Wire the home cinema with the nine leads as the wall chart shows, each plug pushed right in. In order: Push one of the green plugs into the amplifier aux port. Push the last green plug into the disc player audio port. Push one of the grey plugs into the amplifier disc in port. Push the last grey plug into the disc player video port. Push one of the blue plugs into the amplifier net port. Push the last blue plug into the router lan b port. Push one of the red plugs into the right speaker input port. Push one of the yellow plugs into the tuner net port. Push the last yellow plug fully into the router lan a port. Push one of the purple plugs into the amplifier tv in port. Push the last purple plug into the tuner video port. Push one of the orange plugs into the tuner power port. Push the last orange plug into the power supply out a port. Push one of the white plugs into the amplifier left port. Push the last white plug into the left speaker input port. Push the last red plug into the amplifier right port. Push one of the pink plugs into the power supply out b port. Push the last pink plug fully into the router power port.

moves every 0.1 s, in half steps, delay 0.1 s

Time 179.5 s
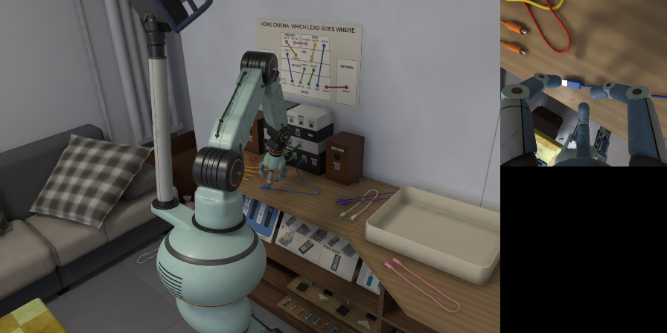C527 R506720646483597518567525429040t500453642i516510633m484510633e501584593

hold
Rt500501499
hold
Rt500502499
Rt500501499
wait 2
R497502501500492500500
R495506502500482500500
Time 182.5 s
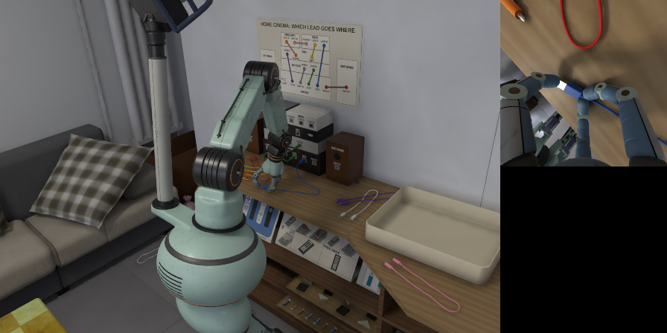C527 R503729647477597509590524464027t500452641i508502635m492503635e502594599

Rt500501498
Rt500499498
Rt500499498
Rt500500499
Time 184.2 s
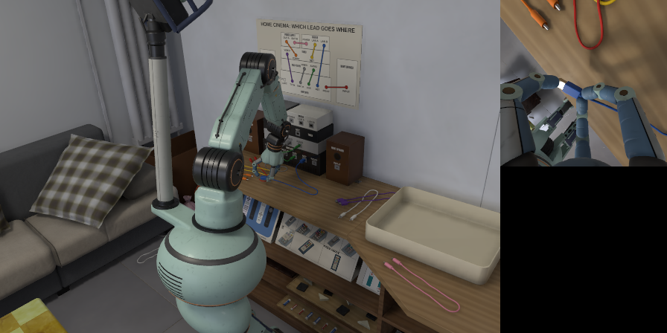C527 R503717647477597509590524464026t500453638i508501635m492502635e500585595

Rt500519501
Rt500520499
Rt500522494
Rt500522493
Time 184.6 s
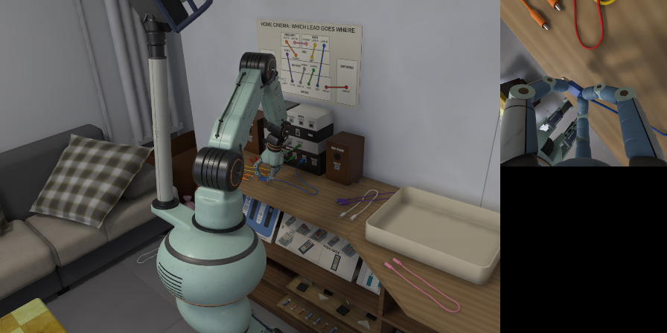C527 R503717647477597509590524464016t500467640i508503636m492503636e500585595

Rt500522493i490495493m510494493
Rt500522492m510492492
hold
hold
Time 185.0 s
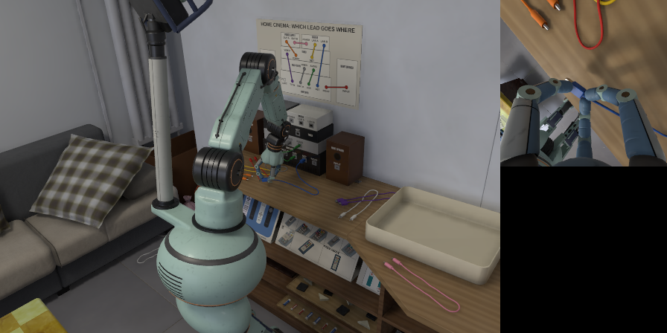C527 R503717647477597509590524464016t500473643i507507637m492508637e500585595

hold
hold
hold
R502484501500504500500
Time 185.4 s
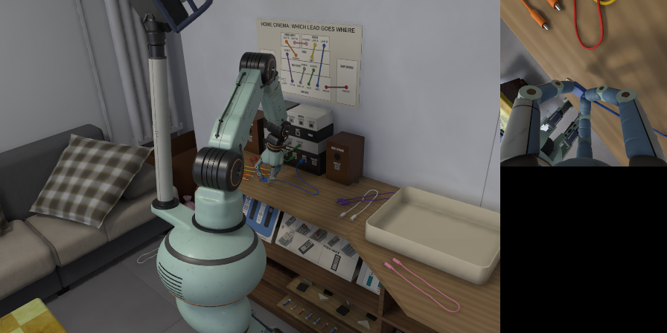C527 R503717647477597509590524464015t500475643i507507637m492508637e500585595

R504470502500510500500
R506466500500520500500
R509470499502530501500
R514470502504540500500
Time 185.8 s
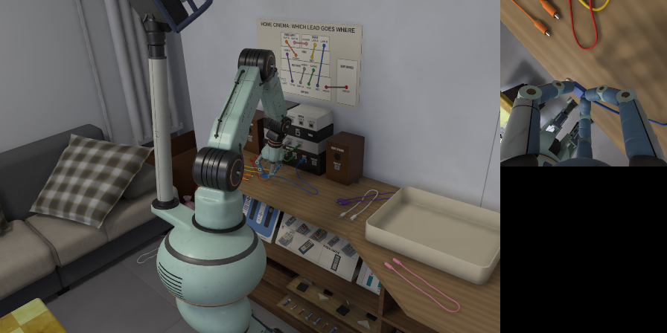C527 R504711648479597513584525452015t500475643i507507637m492508637e499580591

R516470502504546500500
R516472502506548502500
R516474504506548502500
R516474504506548500500
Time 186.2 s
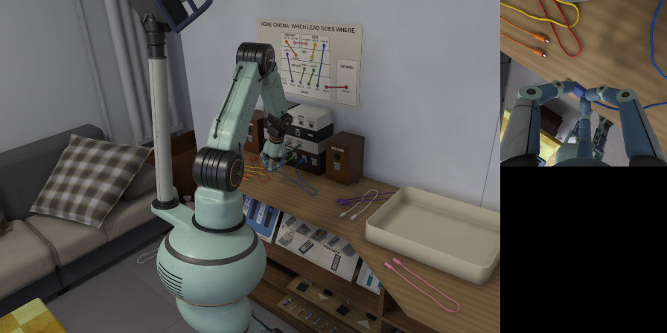C527 R508705648483596522565527429015t500475643i507507637m492508637e499576587

R516476502508548501500
R516476502507548503500
R516476504507548503500
R517474505510548502500
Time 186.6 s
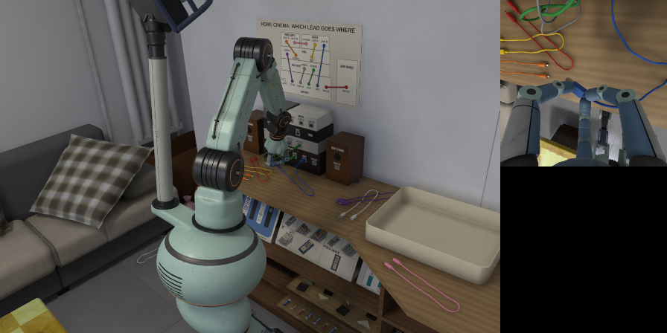C527 R512700649492594532535533412014t500475643i507507637m492508637e497571582

R519470506513548501500
R527460507517540490500
R535450510522530479500
R534448512521520476500
